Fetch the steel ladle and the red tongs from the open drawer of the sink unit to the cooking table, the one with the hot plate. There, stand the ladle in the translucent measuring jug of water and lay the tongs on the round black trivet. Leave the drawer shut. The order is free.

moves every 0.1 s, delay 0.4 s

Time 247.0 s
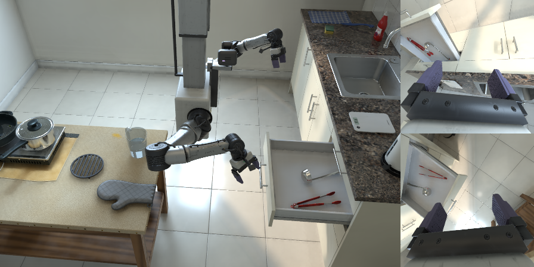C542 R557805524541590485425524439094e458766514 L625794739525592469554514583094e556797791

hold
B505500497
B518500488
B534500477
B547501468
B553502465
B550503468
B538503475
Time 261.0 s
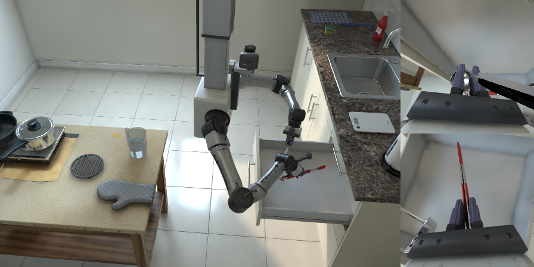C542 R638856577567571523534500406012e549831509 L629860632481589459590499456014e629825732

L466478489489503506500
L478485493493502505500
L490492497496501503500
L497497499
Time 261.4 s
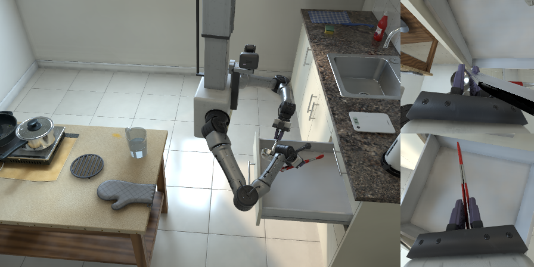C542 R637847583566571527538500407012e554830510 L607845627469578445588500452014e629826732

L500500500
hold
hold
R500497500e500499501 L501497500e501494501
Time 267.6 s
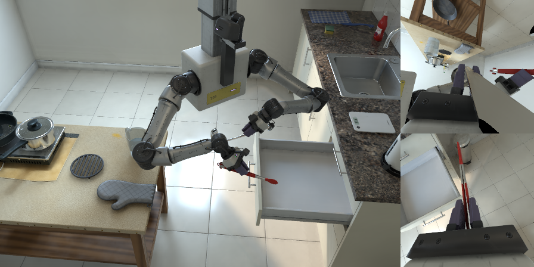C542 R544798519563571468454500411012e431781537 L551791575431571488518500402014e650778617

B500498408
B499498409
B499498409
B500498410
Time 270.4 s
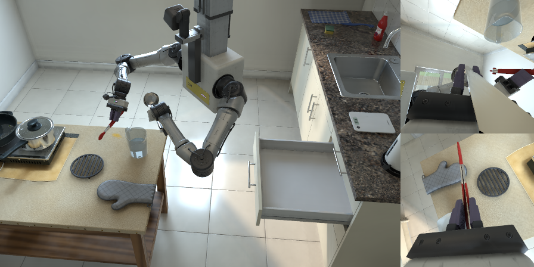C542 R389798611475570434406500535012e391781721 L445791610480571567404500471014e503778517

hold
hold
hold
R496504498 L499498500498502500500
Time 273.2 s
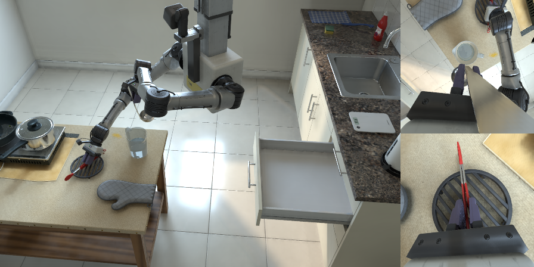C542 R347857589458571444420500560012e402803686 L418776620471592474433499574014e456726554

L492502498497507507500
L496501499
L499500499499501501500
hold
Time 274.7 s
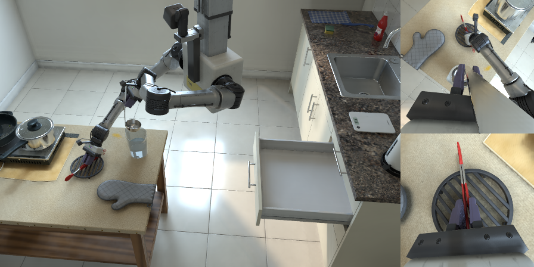C542 R347857588458571444420500560016e402804685 L408778616440575472457500590014e458723553

hold
hold
hold
hold
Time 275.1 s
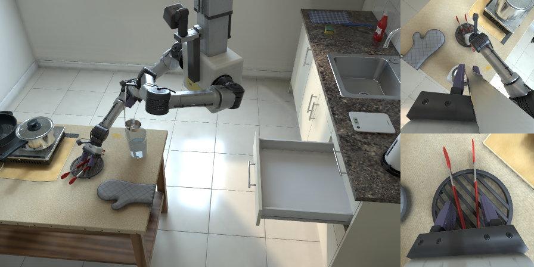C542 R347857588458571444420500560052e402803685 L408778616440575472457500590014e458723553

R501495502 L500503500
R503487505 L500509500500500499500
R507481514 L500519500501500498500
R511481526 L500528500501500498500
R515486539500499500500 L501534501
R517493547500498500500 L501537501
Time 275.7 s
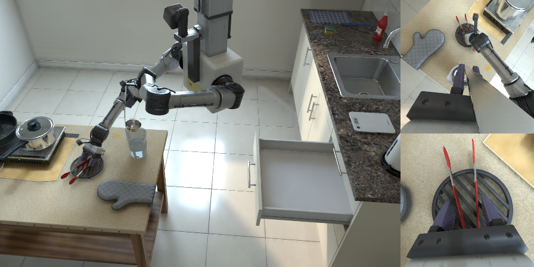C542 R347856589458571444420500560056e402803686 L408779616440575472457500590014e457724553

R517498552500497500500 L501538501
R517500553500497500500 L500538500
R517500553500497499500 L500537500
R517500553500497499500 L500534500
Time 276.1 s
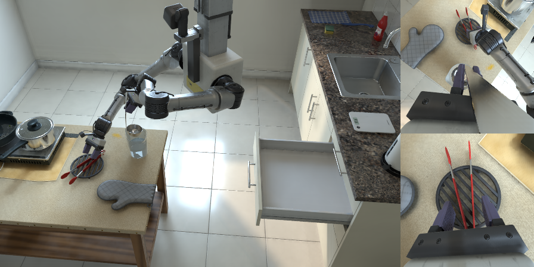C542 R351849598458571443420500560056e400802700 L408789616442577472457500590014e456730553

R517500554500497500500 L501529500
R518500554e516482551 L500523500
R518500552500498500500e517480547 L500519500
R517500549499497499500e516476542 L500517500
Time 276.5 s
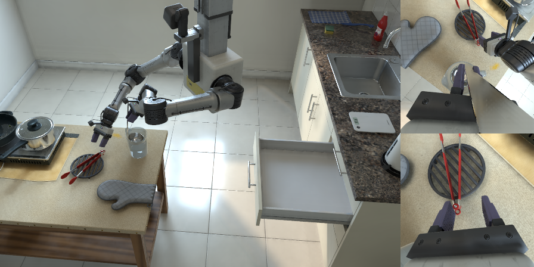C542 R359848622460571442417500556056e404797728 L408807616442576472457500590014e453742555

R513499541 L501516500
R509500529500498500500 L500514500
R505500516 L500512499500500499500
L500508499
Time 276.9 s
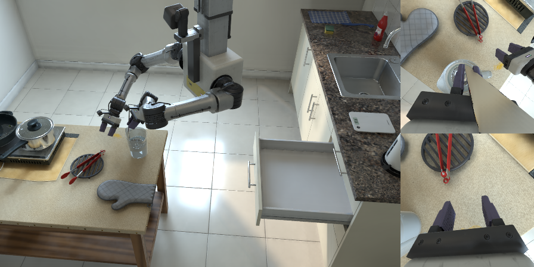C542 R366848642461571441416499554056e409791743 L408815616442576472457500590014e453747556

L500504500
L500502500
hold
hold
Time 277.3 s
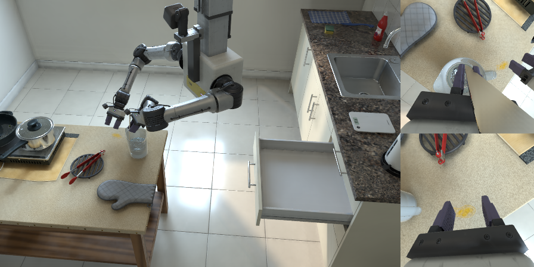C542 R370848655463571439414500552056e413783753 L408822616442577472457500590014e452751557

hold
hold
hold
hold
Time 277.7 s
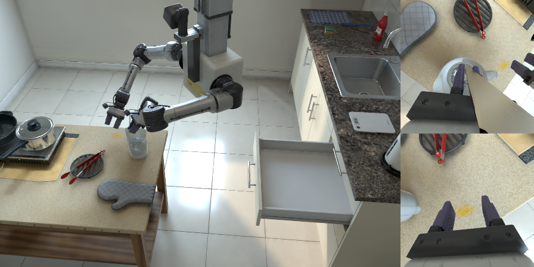C542 R370848655463571439414500552056e413783754 L408822616442577472457501590014e452751557

hold
L501502500500500500523
hold
hold
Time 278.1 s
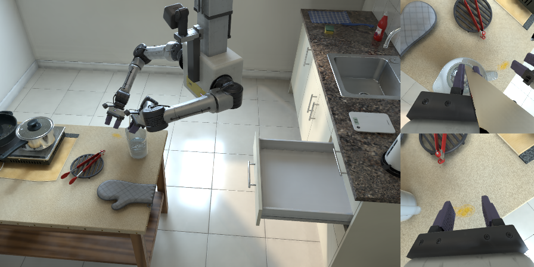C542 R370848655463571439414500552056e413783754 L408822616442577472457500590014e452751557

hold
hold
hold
hold
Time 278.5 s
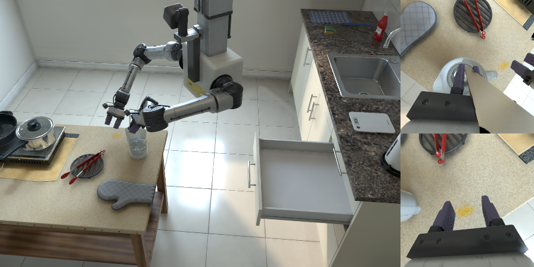C542 R370848655463571439414500552056e413783754 L408822616442577472457500590014e452751557

hold
R501500500500500500538 L500500500500500500540
R505500501 L504498502500500500540
R511500503 L510494505500500500540
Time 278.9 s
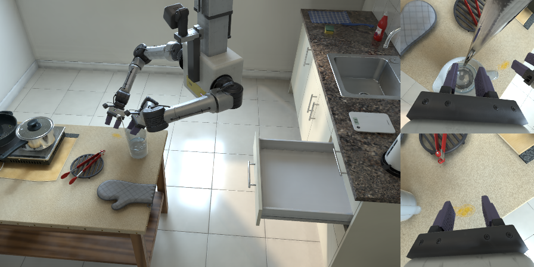C542 R370848655463571439414500552056e413783754 L408823616442577472457500590037e452751557

R523499506 L520489510500500500539
R536498508499500501500 L531486515
R546498510498499501500 L538485515
R552498511 L541486510500499501500
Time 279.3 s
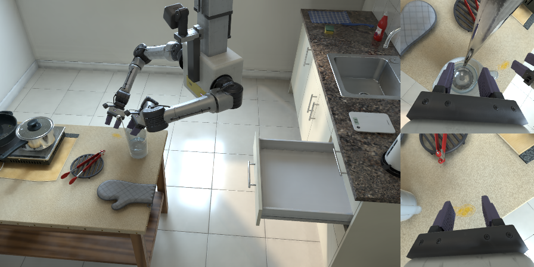C542 R371848655463571439414500552056e413783755 L409822616442577472457500590060e452751558

R553497511499499500500 L536491495499497502500
R553497510498499501500 L530498477498495503500
R552497510 L524503462498493504500
R550498510 L521506455498492504500
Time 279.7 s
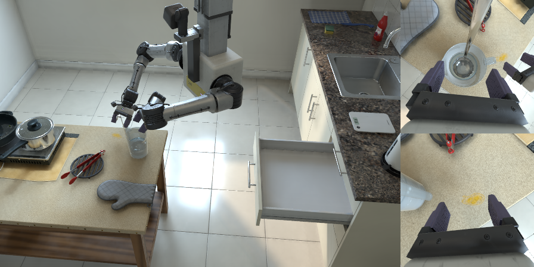C542 R384847658463569438414500551084e418782760 L420817621442577472457500590091e451749559

R539498508499499500500 L515506461498494503500
R527499506 L510505473498496502500
R514499503 L505502486
R505500502500500500500 L502501495499498501500
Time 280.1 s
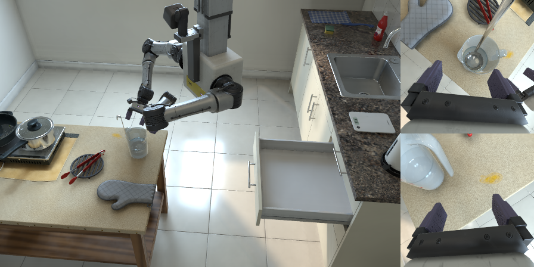C542 R408845663463568437414500550094e427780768 L434816612441573467451500587094e455749551

R501500500
L499500500500500500500
L500500500
hold
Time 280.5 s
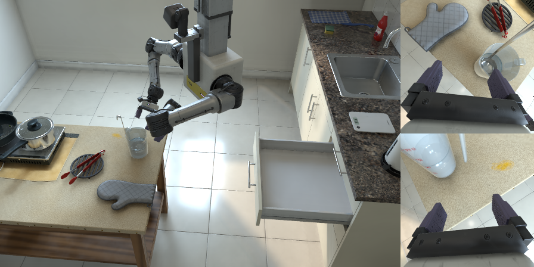C542 R418845666463567436413500550094e429779769 L438817602441571463447500585094e458749546

B499502503
B494505510
L500500499 B488509520
B481514531
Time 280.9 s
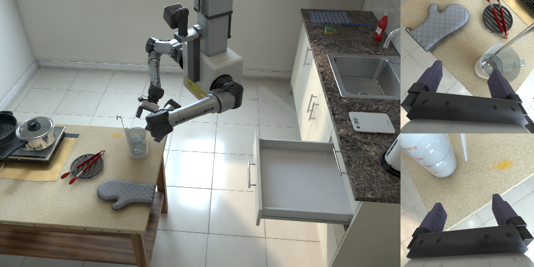C542 R418845666463567436413500550094e429779769 L438817602440571462446500584094e458749546

B475519541
B470525550
B465531559
B461536566
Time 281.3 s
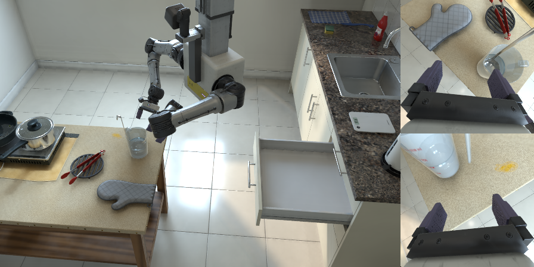C542 R421845662466567434411500547094e429779764 L443817599442571460443500582094e469749543

B459542573
B459548578
B459552581
B460556583
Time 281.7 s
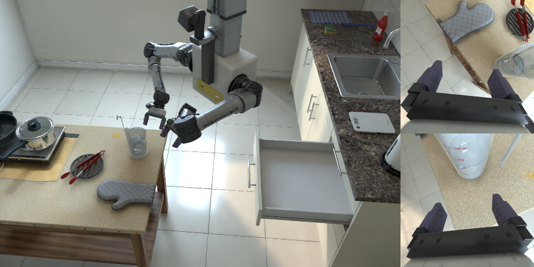C542 R437845645476567430406500533094e430779747 L469817586449571451431500573094e505749535

B463560585
B467563585
R501500499499500500500 B471563583
B476562581
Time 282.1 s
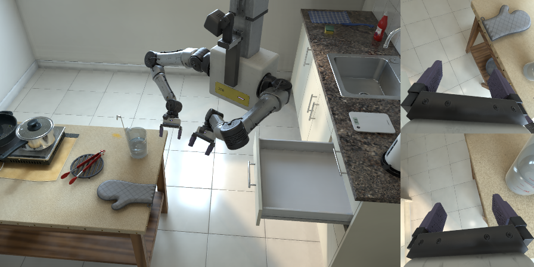C542 R463845624490567427401500514094e435779725 L505817572459571442418500558094e544749529

B481559576
B486555571
B490549564
B494543556
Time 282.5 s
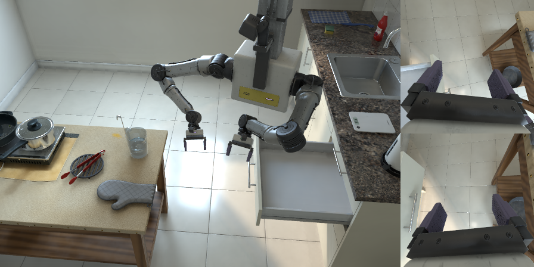C542 R500845599508567426401500490094e449779690 L554817559474571434407500536094e602749526

B497536548
B498529539
B499521528
B500513518
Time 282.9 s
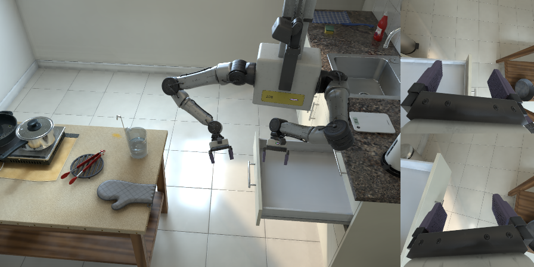C542 R539845578524567430405500467094e470780653 L600817552490571430401500515094e659749531

B500506508
hold
hold
hold
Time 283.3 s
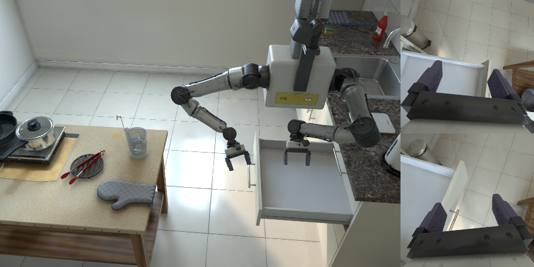C542 R556845571531567432409500458094e478779641 L620817550496571429400500505094e676749534

hold
hold
hold
hold
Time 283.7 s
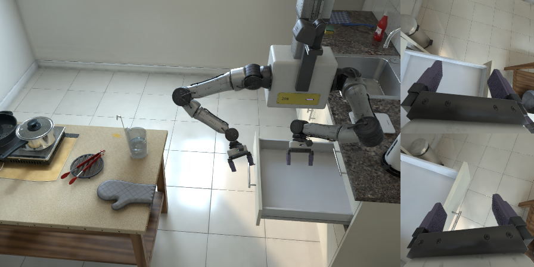C542 R558845570532567433410500457094e479779638 L622817550497571429400500504094e679749535

R500507497500497500500
R501516492499493499500
R501529485498487499500
R501540480497482499500
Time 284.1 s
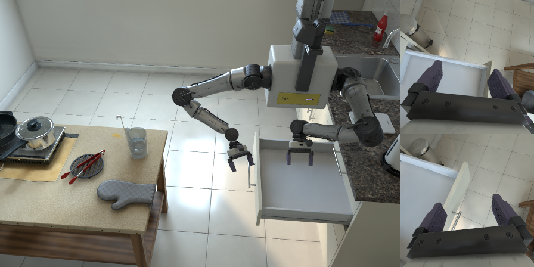C542 R558845570532567433410500457094e479779638 L622817550497571429400500504094e679749535

R500547476497478498500
R501550476498477497500
R500551475498477497500
R502549477498477498500
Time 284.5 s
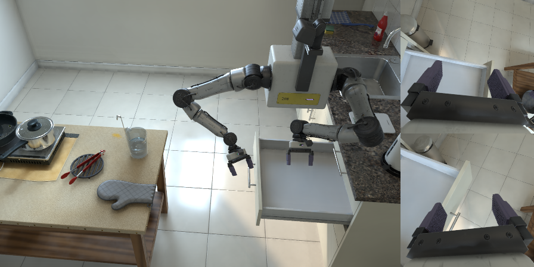C542 R558852567539566435414500448094e480783637 L622817550497571429400500503094e679749535

R508543484498480498500
R517534493499484498500
R525521499500491499500
R528508499
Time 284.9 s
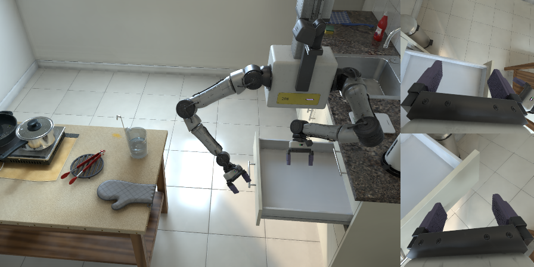C542 R559872557560561449435501424094e485791623 L622817550497571429400500503094e679749535

R532501497
R537500497
R548499496
R561500495
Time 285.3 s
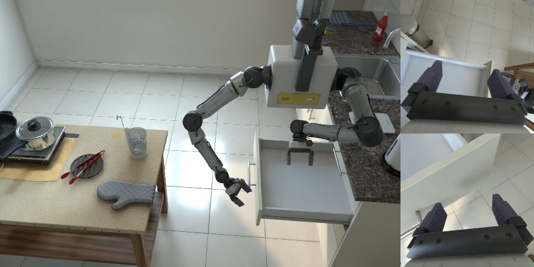C542 R567886552572559463454500411094e494800608 L622817550498571429400500503094e679749535

R566500494
R564500495
R560499495
R559499495e536520482
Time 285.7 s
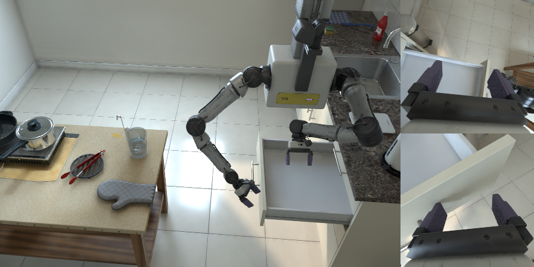C542 R578886551572559463454500411094e498803604 L621817550497571429400500504094e679749535

R560499495
R562500495
R562500495
R560500495
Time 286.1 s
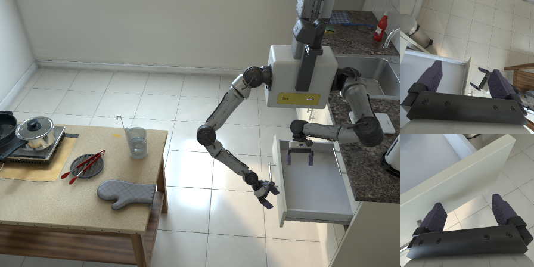C542 R607886549572559463454500411094e515813593 L621817550497571429400500503094e679749535

R559500495
R558500495
R559499495e551510492
R559499495
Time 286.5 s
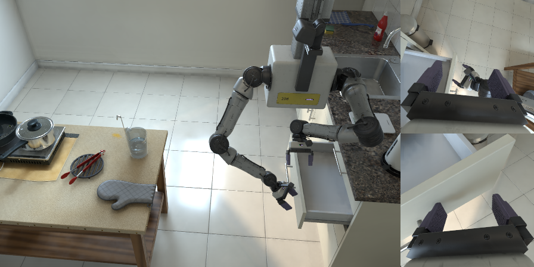C542 R628886547572559463454500411094e528818588 L622817550498571429400500503094e679749535

R559499496
R557500495
R550500496
R541500497
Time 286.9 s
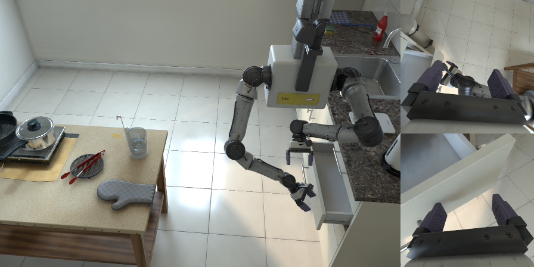C542 R652886546572559463454500411094e549823582 L621817550497571429400500503094e679749535

R528499498
R519499499
R511500499
R507500499
